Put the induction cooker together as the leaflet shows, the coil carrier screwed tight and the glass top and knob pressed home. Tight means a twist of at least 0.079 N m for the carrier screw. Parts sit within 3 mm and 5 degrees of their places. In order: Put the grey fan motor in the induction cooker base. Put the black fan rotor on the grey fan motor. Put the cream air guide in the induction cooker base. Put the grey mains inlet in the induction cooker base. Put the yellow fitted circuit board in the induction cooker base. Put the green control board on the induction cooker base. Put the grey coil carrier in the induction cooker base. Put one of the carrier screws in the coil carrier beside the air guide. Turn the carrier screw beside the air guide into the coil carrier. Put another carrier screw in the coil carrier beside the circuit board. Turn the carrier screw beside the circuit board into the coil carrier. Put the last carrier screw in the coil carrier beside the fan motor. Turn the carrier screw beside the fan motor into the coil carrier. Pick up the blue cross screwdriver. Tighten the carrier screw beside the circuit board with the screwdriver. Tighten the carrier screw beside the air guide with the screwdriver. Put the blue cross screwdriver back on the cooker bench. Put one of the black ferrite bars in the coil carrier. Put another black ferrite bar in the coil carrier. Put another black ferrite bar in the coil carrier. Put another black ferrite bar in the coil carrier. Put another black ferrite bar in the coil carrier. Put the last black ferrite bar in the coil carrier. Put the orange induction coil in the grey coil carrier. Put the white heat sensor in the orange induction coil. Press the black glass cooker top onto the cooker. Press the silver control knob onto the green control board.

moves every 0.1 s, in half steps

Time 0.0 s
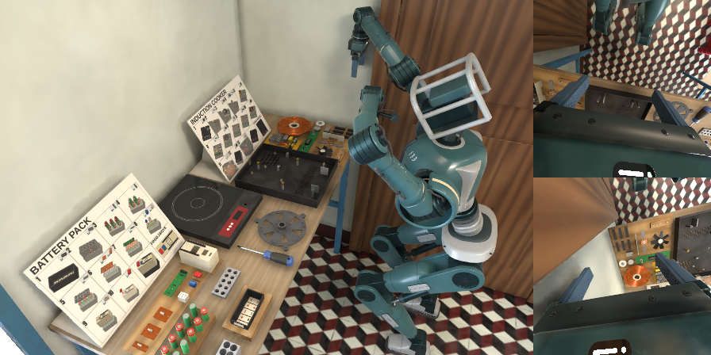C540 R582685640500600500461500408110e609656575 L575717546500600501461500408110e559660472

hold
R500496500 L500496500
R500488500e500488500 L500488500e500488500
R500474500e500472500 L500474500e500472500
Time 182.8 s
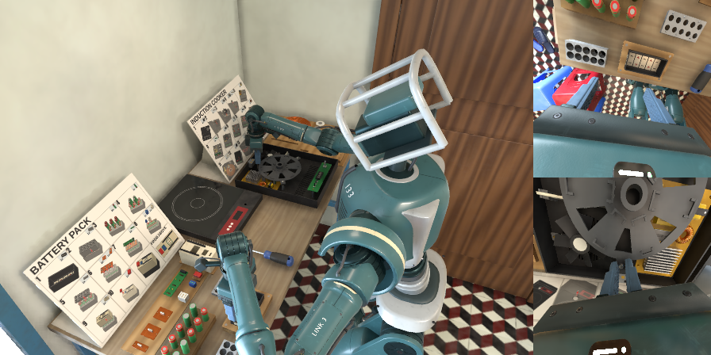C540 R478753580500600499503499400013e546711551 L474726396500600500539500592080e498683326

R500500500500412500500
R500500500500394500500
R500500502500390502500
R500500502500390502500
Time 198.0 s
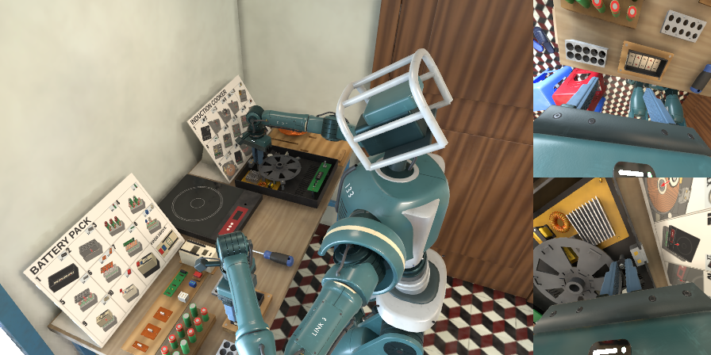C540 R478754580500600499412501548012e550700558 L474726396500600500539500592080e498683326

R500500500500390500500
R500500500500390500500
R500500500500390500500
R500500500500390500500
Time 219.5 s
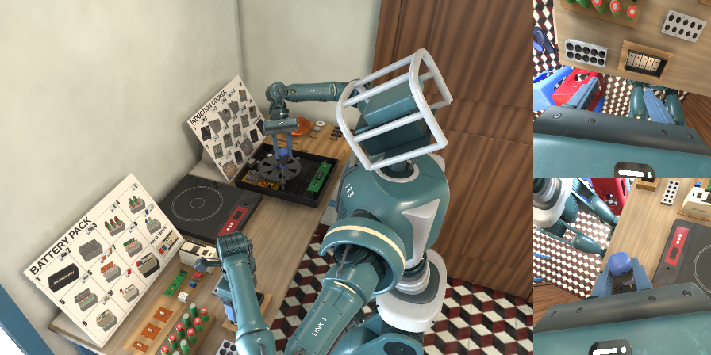C540 R505705523509579440401502487032e573674570 L474726396500600500539500592080e498683326

R494486576469536500500
R493490574470536502500
R491496573472534503500
R493508560478528504500
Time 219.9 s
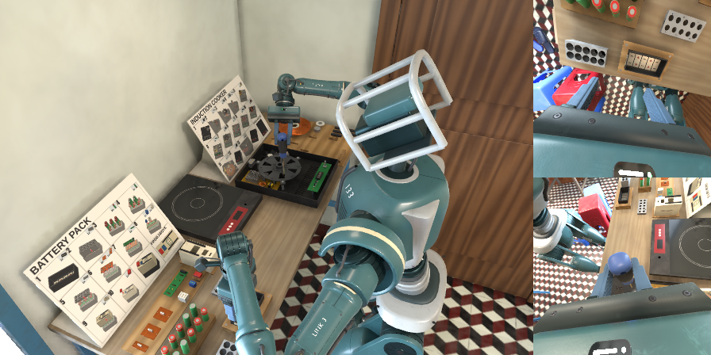C540 R503703540490563423401501514032e583678572 L474726396500600500539500592080e498683326

R496522543484520503500
R498528523492510501500
R499528508
R500518500
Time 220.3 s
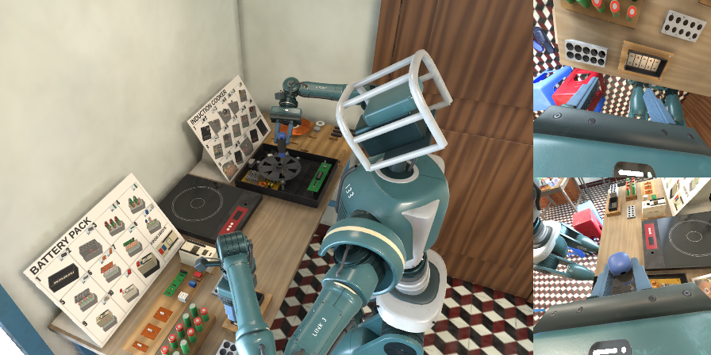C540 R503708546482557420403501523032e586680572 L474726396500600500539500592080e498683326

hold
hold
hold
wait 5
R500506498498504500500
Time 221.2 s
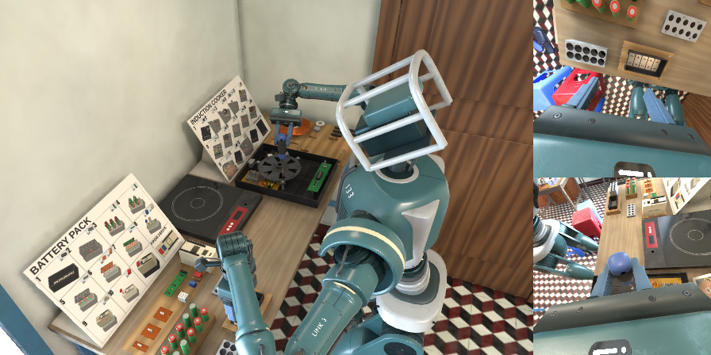C540 R503709546482558420403501523032e586681572 L474726396500600500539500592080e498683326

R502512498498506500500
R502514498
R500512500500504500500
R500508500500512500500
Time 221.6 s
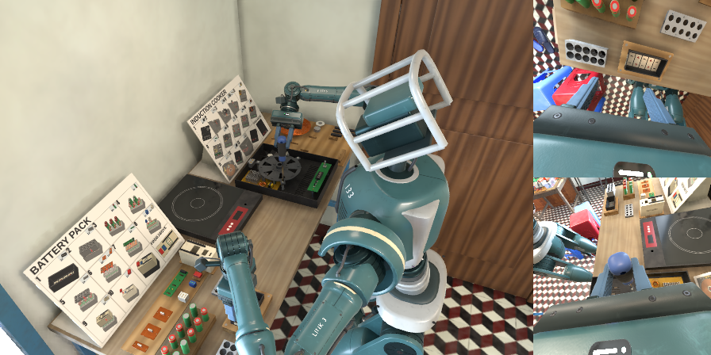C540 R502711545479557420404501526032e588681572 L474726396500600500539500592080e498683326

R500506500500522500500
R498506500500528498500
R498506502500532498500
R498506502500534498500
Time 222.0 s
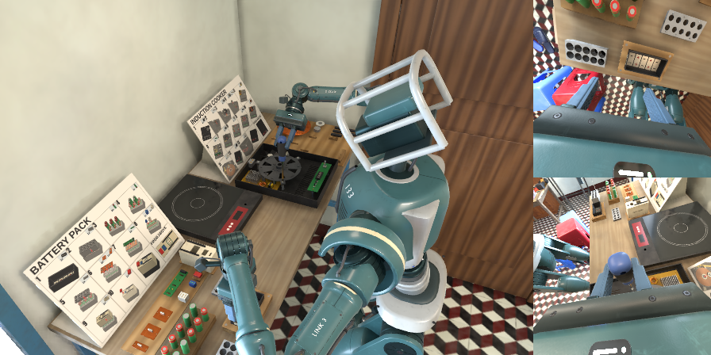C540 R502711545464556426411501545032e596681572 L474726396500600500539500592080e498683326

R498506502500534498500
R498506500500534498500
R498506500502534498500
R500506502502534498500
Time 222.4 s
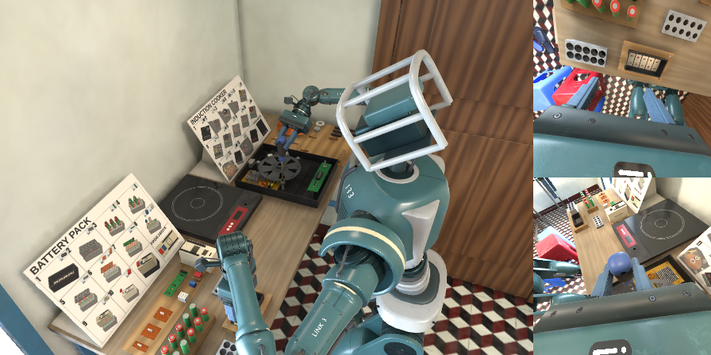C540 R502711545446557438425501566032e606680570 L474726396500600500539500592080e498683326

R501508504500534498500
R499508504500534498500
R498508502500534498500
R500506500500530498500
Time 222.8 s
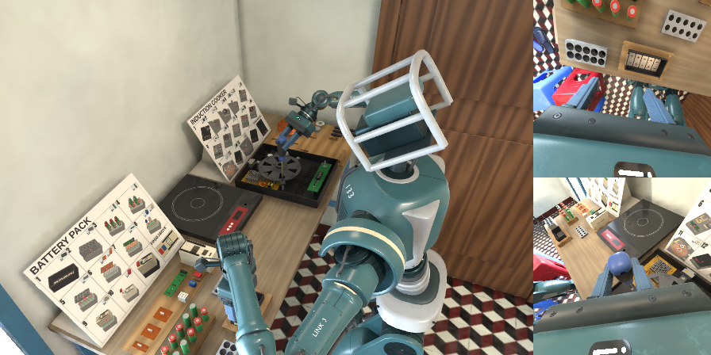C540 R501711546432557454444501583032e614679568 L474726396500600500539500592080e498683326

R500506500500522498500
R500506500500512498500
hold
hold
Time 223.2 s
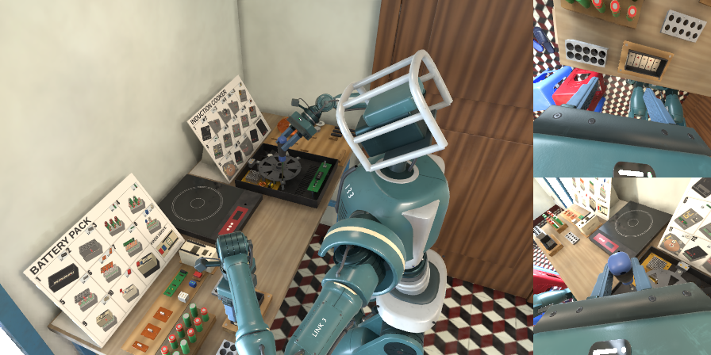C540 R501712546427557461454501589032e617678567 L474726396500600500539500592080e498683326

R500506500500510498500
R500506502499522496500
R500508502500528498500
R500506502498530498500
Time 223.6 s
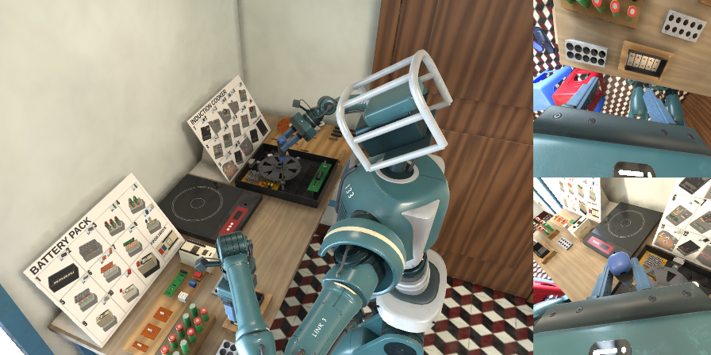C540 R501712547423557472466500594032e619678566 L474726396500600500539500592080e498683326

R500504500498532498500
R498504500497530496500
R500504500498526498500
R500504500498522498500
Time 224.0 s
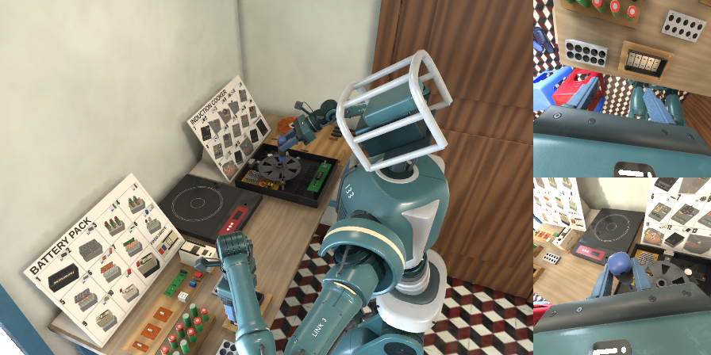C540 R501712547419557490488500599032e620678565 L474726396500600500539500592080e498683326

hold
R500504498
hold
hold
R500502500496496499500
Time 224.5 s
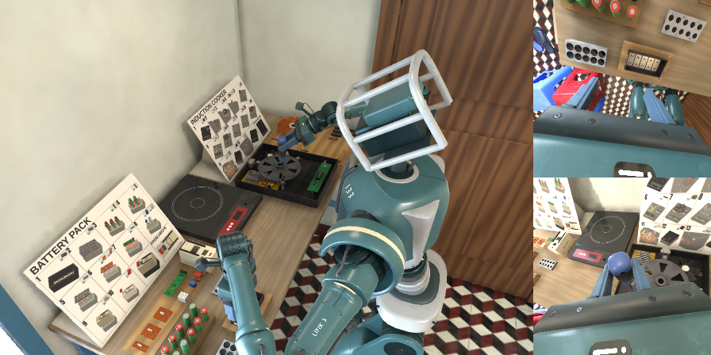C540 R501712547418557494493500600032e620678565 L474726396500600500539500592080e498683326

R498496502496492499500
R498486500498492498500
R498476498500492500500
R498478498500480500500
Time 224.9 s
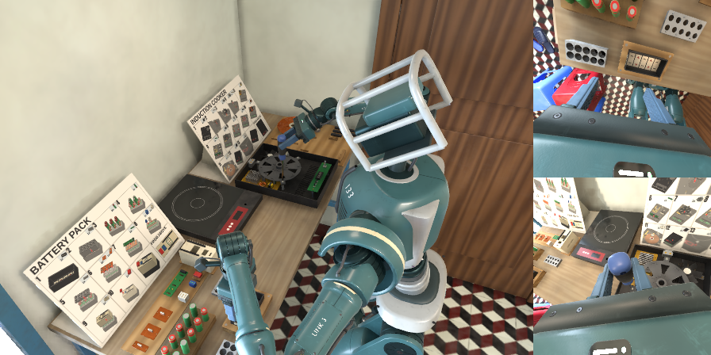C540 R501709547419558489487501599032e620678566 L474726396500600500539500592080e498683326

R499486496500462500500
R499492496500448502500
R499494494500442502500
R501496492500436500500
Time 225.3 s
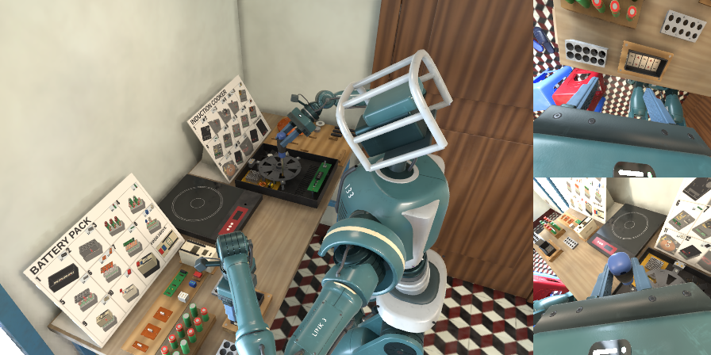C540 R501707547428558461454502589032e616678567 L474726396500600500539500592080e498683326

R502496489500428500500e431504523
R502498491500422502500e415502522
R505500495500420502500e400504519
R508504497500422502500
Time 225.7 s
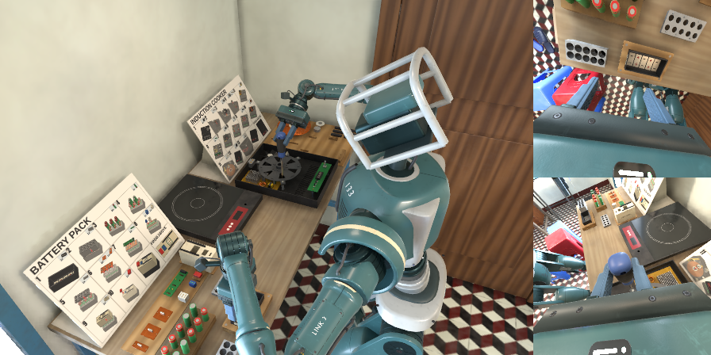C540 R501707545460557428413502549032e598679571 L474726396500600500539500592080e498682326

R508504499500424500500
R508508501502434500500
R506512501502456500500
R504512501500476500500e465494496
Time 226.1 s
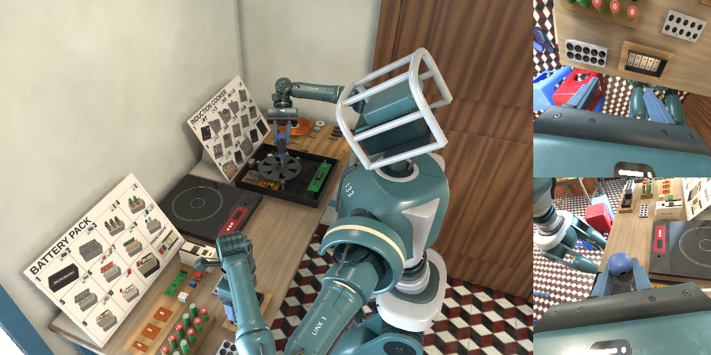C540 R503708545497557418400501504032e578681571 L474726396500600500539500592080e498682326

R502508502500490500500e486492499
R500500500e496500499
hold
hold
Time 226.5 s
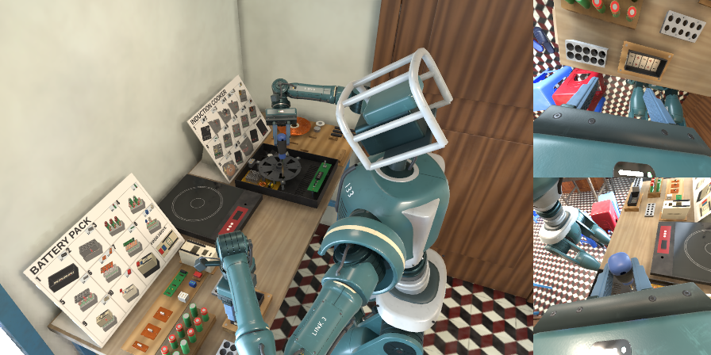C540 R503709545501557418400501500032e576681571 L474726396500600500539500592080e498682326

hold
hold
hold
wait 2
R500506500500502500500
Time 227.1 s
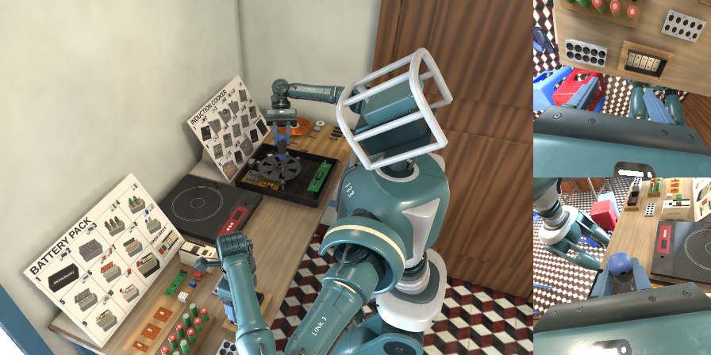C540 R503709545500557418400501500032e576681571 L474726396500600500539500592080e498682326

R502514500502504500500
R502516500502504500500
R500512500500504500500
R498506498500512500500
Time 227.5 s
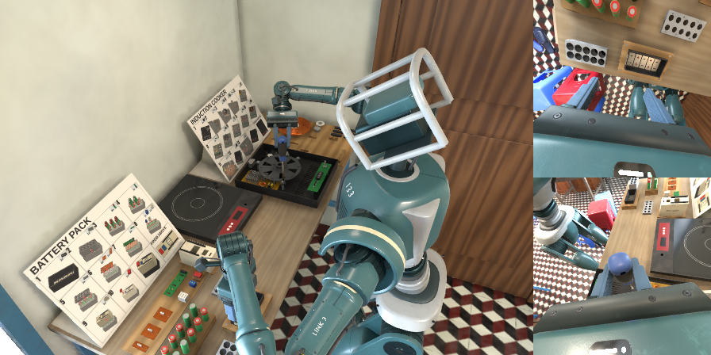C540 R503711545497557418400501504032e577681571 L474726396500600500539500592080e498682326

R498506498500522500500
R498506500498530500500
R498506500498532498500
R498506500500534498500
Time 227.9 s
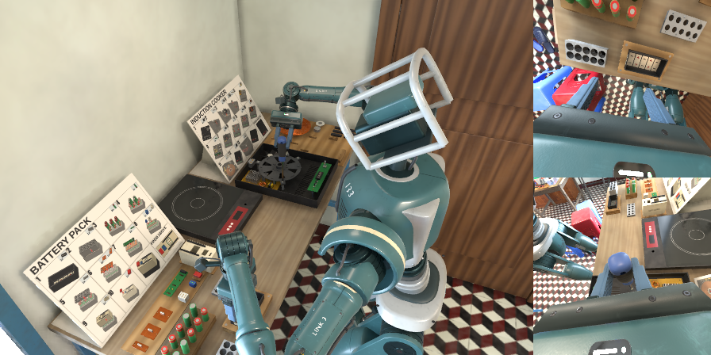C540 R502712545479557421403500526032e586681572 L474726396500600500539500592080e498683326

R500504500500534498500
R500504500500534498500
R500504500499532496500
R498502500499532496500
